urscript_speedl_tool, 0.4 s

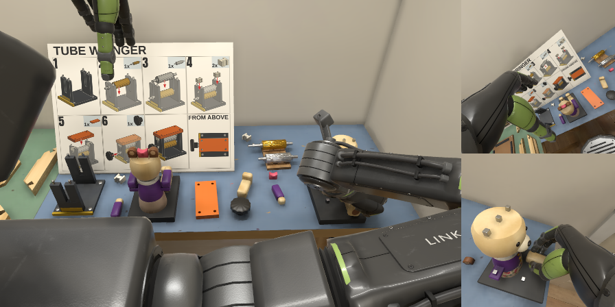R 250 503 487, 2 90 43, 100 -2 -1, 15, tips 16 32 124, 25 61 125, 8 62 125, -10 43 56, -22 42 51. L -158 185 458, 0 100 0, 4 0 -100, 96, tips 15 12 123, 21 -106 124, 4 -106 125, -13 -107 122, -28 -104 102. Camera 546, 0 62 78, 100 0 0

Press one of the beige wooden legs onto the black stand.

speedl(in_tool([0.005, 0.006, -0.002, 0.00, 0.00, 0.00]), a=5) # right
rq_move(255) # right
set_thumb([0.000, 0.000, 0.000]) # right
set_index([0.000, 0.000, 0.000]) # right
set_middle([0.000, 0.000, 0.000]) # right
set_ring([0.000, 0.000, 0.000]) # right
set_little([0.000, 0.000, 0.000]) # right
speedl(in_tool([0.001, -0.002, 0.001, 0.00, 0.00, 0.00]), a=5) # left
rq_move(0) # left
set_thumb([0.000, 0.000, 0.000]) # left
set_index([0.000, 0.000, 0.000]) # left
set_middle([0.000, 0.000, 0.000]) # left
set_ring([0.000, 0.000, 0.000]) # left
set_little([0.000, 0.000, 0.000]) # left
